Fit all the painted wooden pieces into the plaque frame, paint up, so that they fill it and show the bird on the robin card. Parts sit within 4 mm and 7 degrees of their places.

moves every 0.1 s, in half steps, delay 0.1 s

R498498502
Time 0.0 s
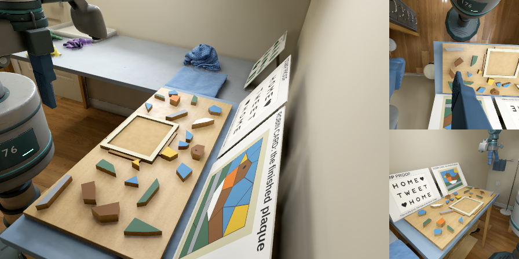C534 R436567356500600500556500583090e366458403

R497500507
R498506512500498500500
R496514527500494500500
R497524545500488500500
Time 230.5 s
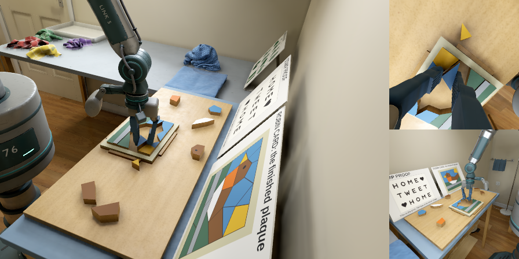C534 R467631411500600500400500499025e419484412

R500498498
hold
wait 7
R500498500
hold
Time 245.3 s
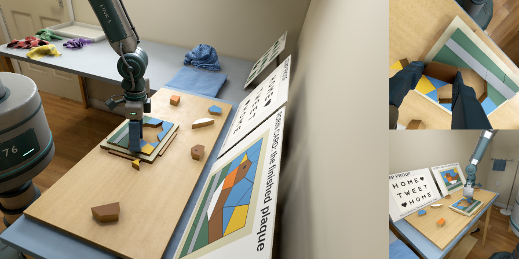C534 R464632417500600500492500600063e418484416

hold
hold
hold
hold
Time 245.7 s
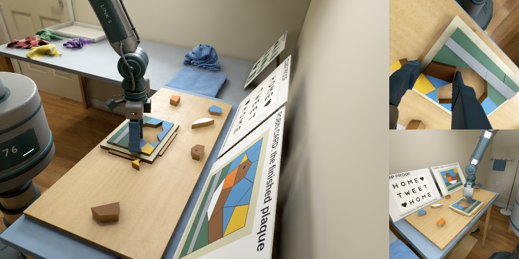C534 R464632417500600500492500600068e419484416

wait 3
R498496498
R497496496
R497496494
hold
R500498498
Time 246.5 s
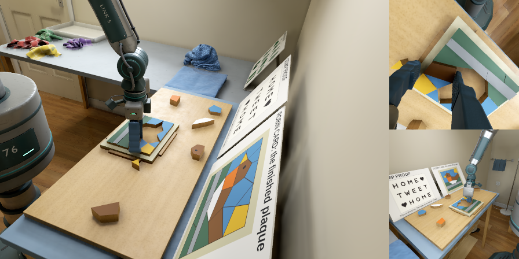C534 R464632417500600500492500600068e418484416

hold
R498498498
hold
hold
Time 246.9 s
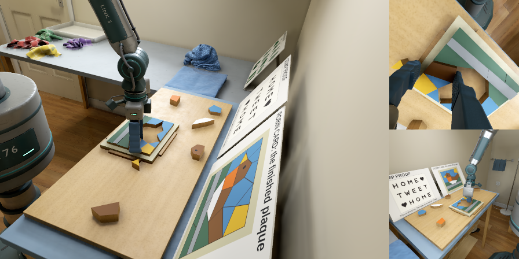C534 R465632417500600500492500600068e419484416

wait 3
R498496500
R498492502
R499488504
R496482503
R496478501
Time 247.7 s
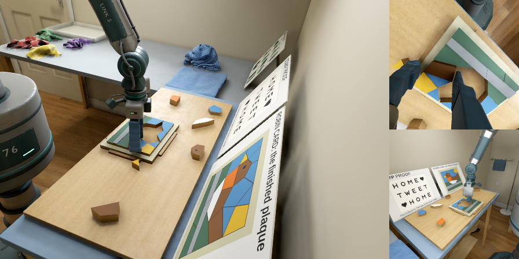C534 R465631417500600500492500600068e418483416

R496476499
R498478498
R498484500
R498492500
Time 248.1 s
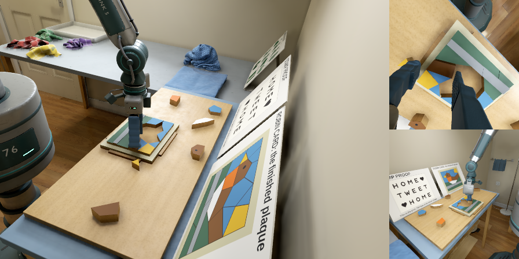C534 R464627417500600500492500600068e415481416

hold
hold
hold
R498488498500500500503
R500480498500498500503
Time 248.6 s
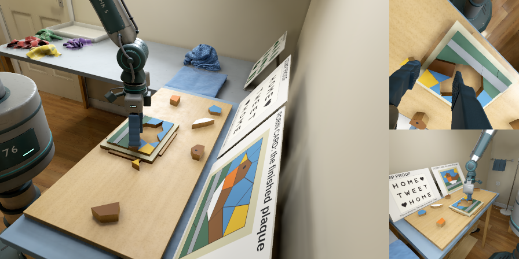C534 R465626417500600500492500600068e414480416

R502480500500496498503
R505486503500492500495
R507492509500488500500
R510496511500482500500
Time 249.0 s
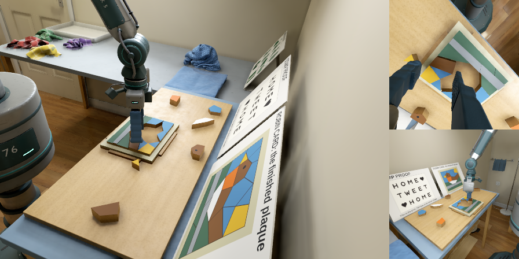C534 R466623418500600500486500599066e413479416

R514498514500476500500
R521496517500470500500
R526496522500466500500
R530496526500460500500
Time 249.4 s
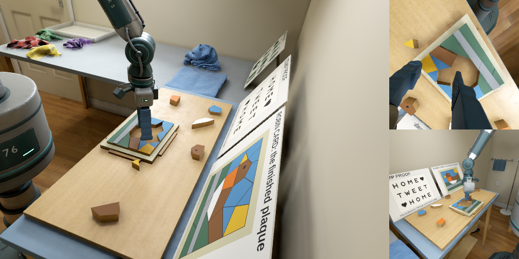C534 R471623421500600500466500594066e415481418

R535498529500456500500
R537498531500452498500
R539498531502452498500
R539496531502450500500
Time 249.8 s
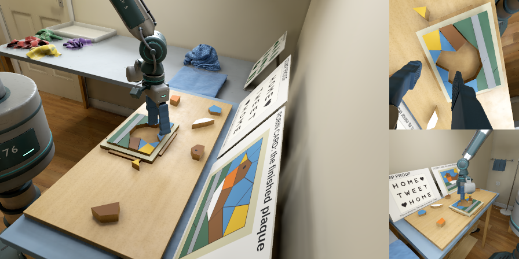C534 R479623428500600500436500577066e419484422

R539494533500450500500
R537496533500450498500
R537496533500450498500
R537498531500450500500
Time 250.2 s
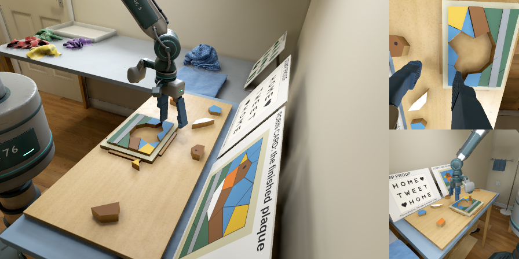C534 R486622434500600500415500553066e421487424

R537496533500450500500
R538496535500450498500
R538496535500450498500
R537498531500450500500
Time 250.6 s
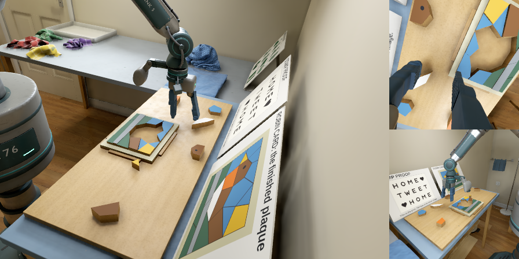C534 R495622441500600500402500518066e425492428

R537498531500450500500
R537498531502450498500
R537496531502450498500
R537496531500450498500
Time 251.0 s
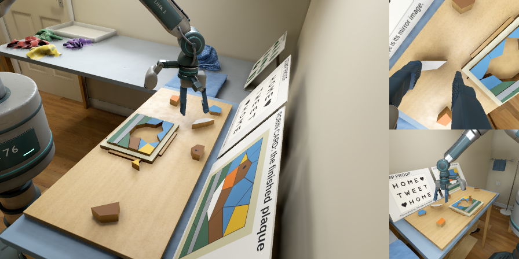C534 R504622448500600500403500476066e430500432

R537498531500450500500
R537498531500450500500
R537498529500450498500
R537498531500450498500
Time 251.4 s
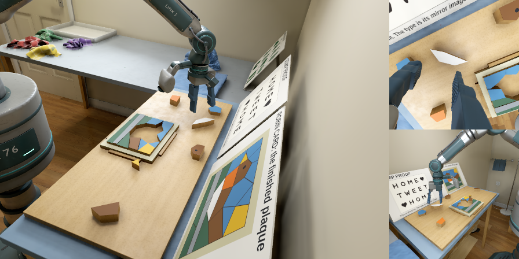C534 R513623455500600500418499442066e434507436

R537496529500450498500
R539496529502450498500
R539496529502452498500
R539498529500454500500
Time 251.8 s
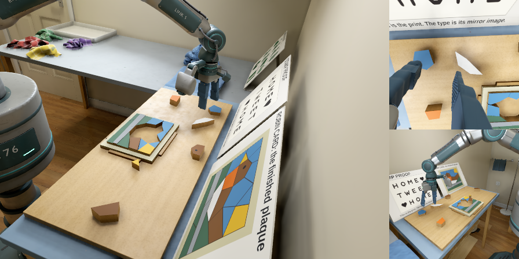C534 R520622461500600500441500419066e437513438

R536498525500458500500
R530498522500462498500
R523496519502466498500
R519496519502472498500
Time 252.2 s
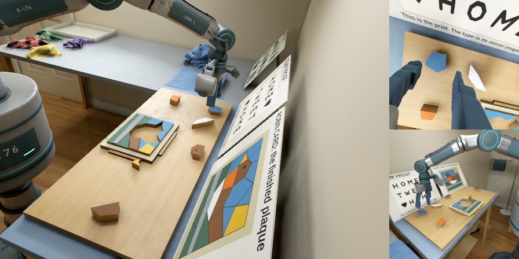C534 R528622466500600500471500404066e442526441

R516500514500478498500
R512506512500484498500
R507514507500490500500
R501520504500494500500
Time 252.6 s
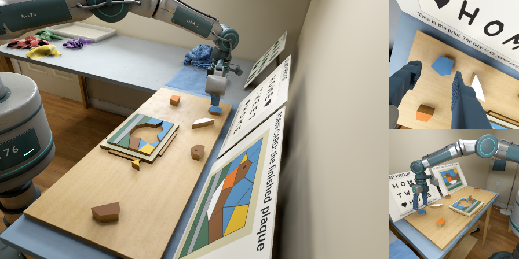C534 R532624469500600500483499401066e444534443

R500522500
R498520500502498498500
R496514499
R496506499
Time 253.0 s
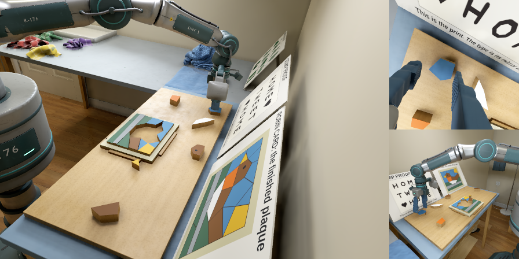C534 R532629469500600500485500401066e444537443

R496500499
hold
hold
hold
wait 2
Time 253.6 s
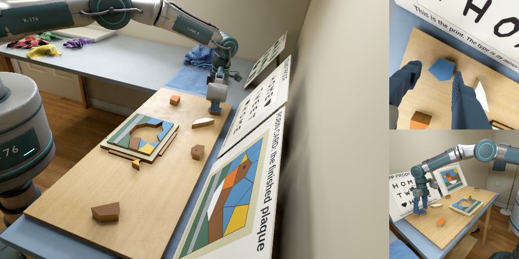C534 R532630469500600500485500401066e444537443

R494496499
hold
hold
hold
R496498501498500500500
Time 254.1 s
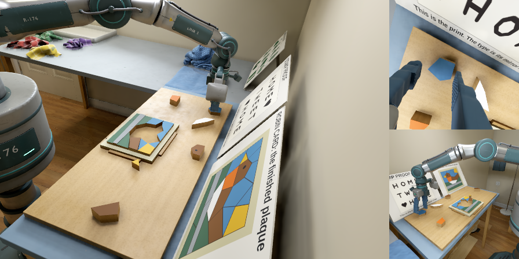C534 R532630469500600500485500401066e444536443

R494500501494500501500
R492504501492500501500
R492508501
R494510501
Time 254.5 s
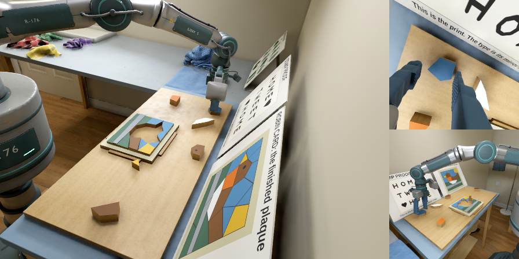C534 R531631470499600496485496401066e444539444

R496510501
R496508501
R496508501
R496508499
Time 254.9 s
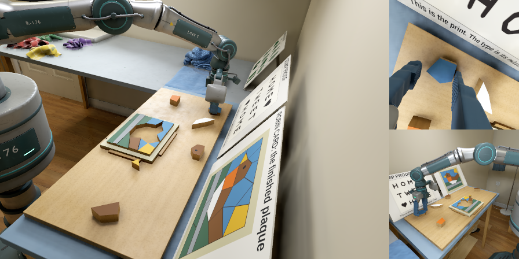C534 R531633470500600496485496401066e444541445

R496508499
R495506497
R496504499
R496502499
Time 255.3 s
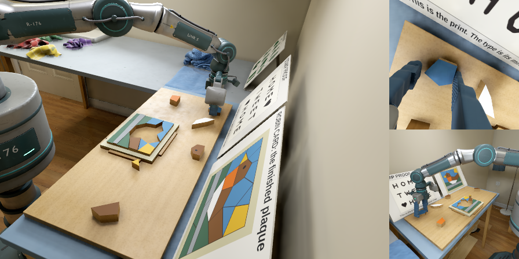C534 R531636470499600496485496401066e445542445

hold
hold
R496496499500500500488
hold
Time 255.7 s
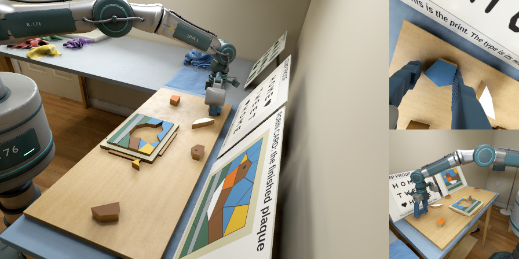C534 R531636470499600496485496401066e445542445

hold
R496496499
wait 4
R496488499
R495478497
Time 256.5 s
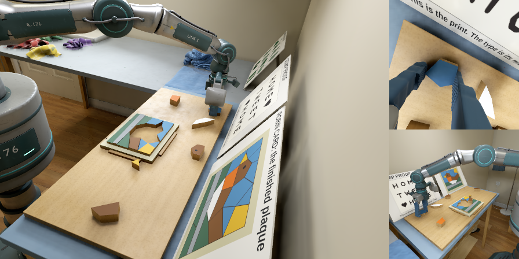C534 R531636470499600496485496401057e445543445

R495466497
R494458499
R494458499
R494460499500502500500
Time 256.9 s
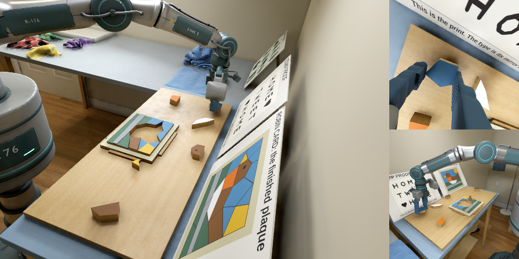C534 R531628470500600496485496401057e444537444

R491470495500506500500
R489478492500508500500
R484488488500514500500
R480496487500518500500
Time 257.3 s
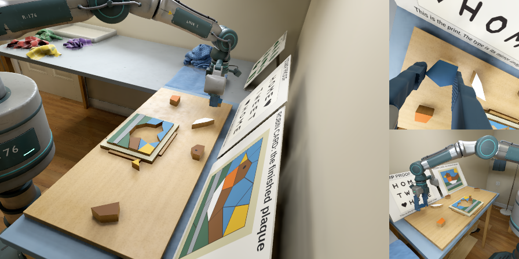C534 R530624468499600496479496402057e443532444

R475498482500524500500
R468498476502528498500
R462496473502532498500
R457494470500536500500
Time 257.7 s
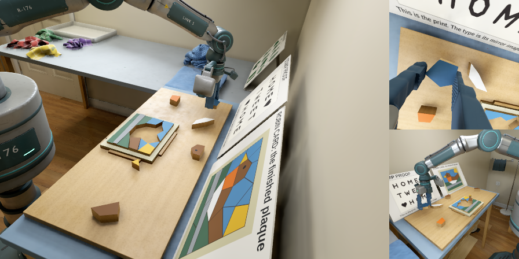C534 R524625464500600497460497408057e440521441

R455494470500538500500
R455494470500540498500
R455496468500540498500
R454498466500540500500
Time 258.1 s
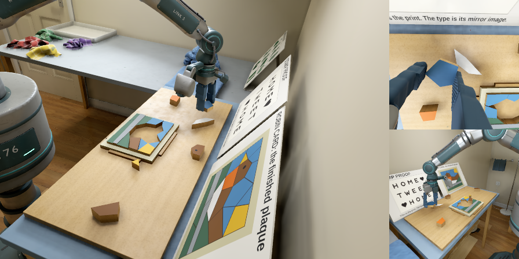C534 R515624458500600497435498424057e436510438

R457500468500540500500
R459500470500540500500
R457498468500540500500
R454496464500540500500
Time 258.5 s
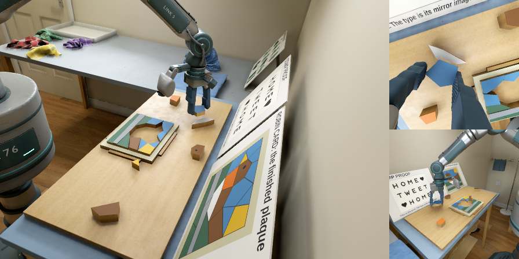C534 R507625451500600498416499446057e432503434

R454496466500540500500
R455496470500540500500
R458496474500540500500
R458494474500540500500
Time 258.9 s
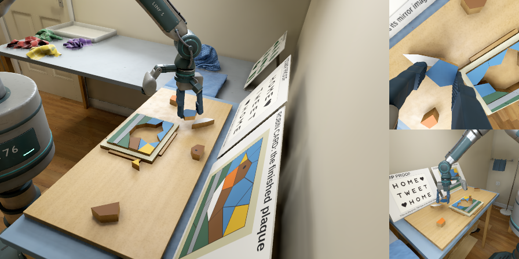C534 R498625445500600498404500474057e428496431

R457494470502542500500
R457494468502542500500
R454496466500540500500
R454496466500540500500
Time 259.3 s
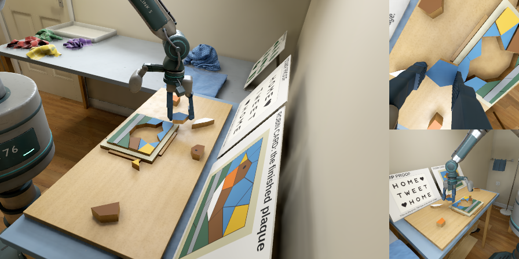C534 R490624439500600499400500500057e425492428

R454496466500540500500
R455496468500540500500
R457498470500538500500
R459500470500536500500
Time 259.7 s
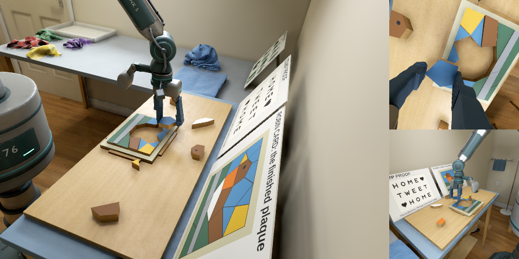C534 R480624432500600499406501533057e420486424

R463498471500534500500
R466498475500532502500
R471498480500526502500
R475500484500522500500
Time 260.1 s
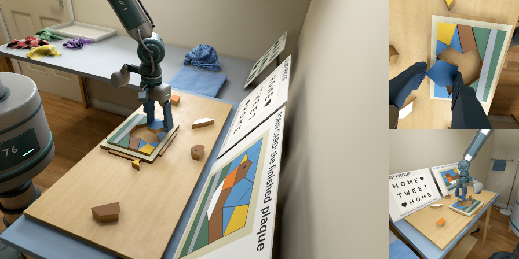C534 R474625426500600499416500554057e417483421

R480504489500516500500
R484506490500510500500
R489512494500506500500
R493514495500504500500
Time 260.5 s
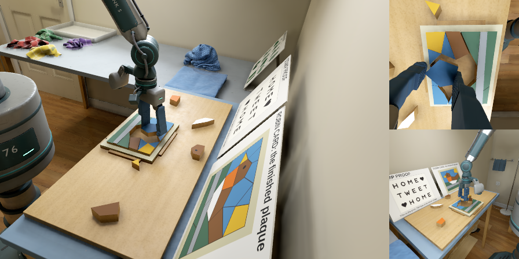C534 R471626424500600500421500561057e417483420

R495512497
R497508496
R496504499
hold
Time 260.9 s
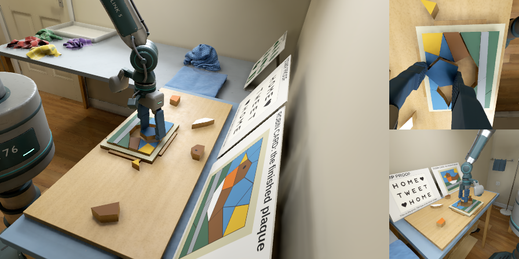C534 R470629424500600500421500562057e419484420

R498498498
R498498498
hold
R496498501500502498500
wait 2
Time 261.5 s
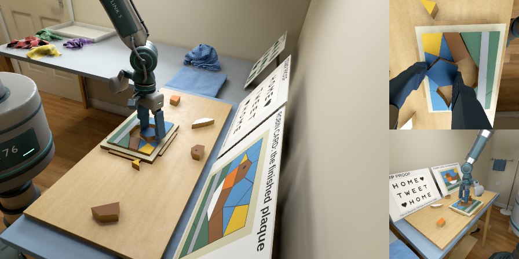C534 R470629424500600499422501562057e419484420

hold
hold
R500498498
hold
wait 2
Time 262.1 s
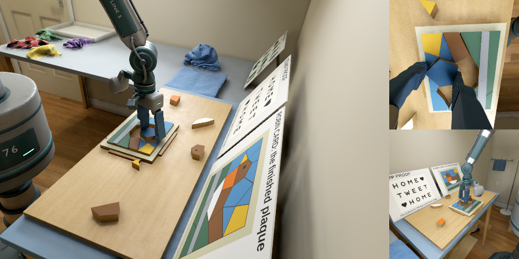C534 R471629424500600499422501562057e419485420

hold
R498496502502498502500
R498498502
R500500500
R498502500
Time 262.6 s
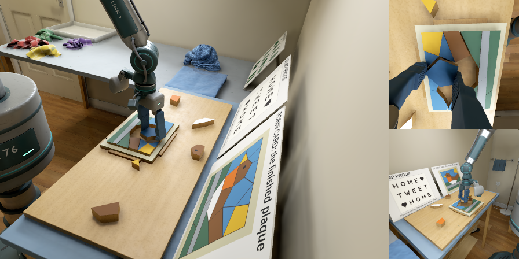C534 R471630424499600500421499562057e419485420

R498504500
R496506501
R498504500
R500502498
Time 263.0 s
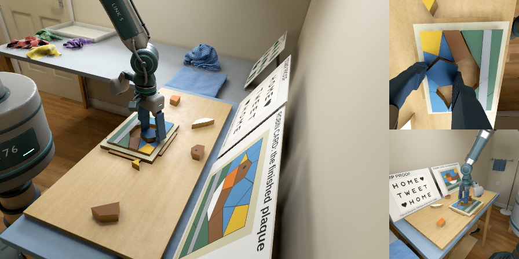C534 R471631424499600500421499562057e420486420

R501500496
R501500494
R501498494
R499498494
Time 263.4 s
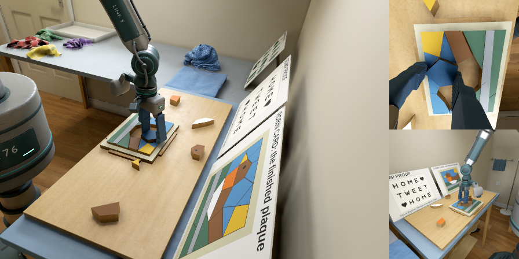C534 R471632423499600500421499562057e421486420

R499498496
hold
R498496498
hold
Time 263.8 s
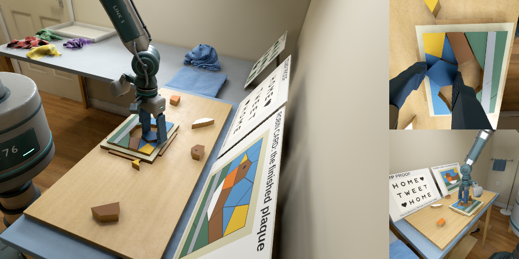C534 R472632423499600500421499562057e421487419

hold
R498498498
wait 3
R496498503
hold
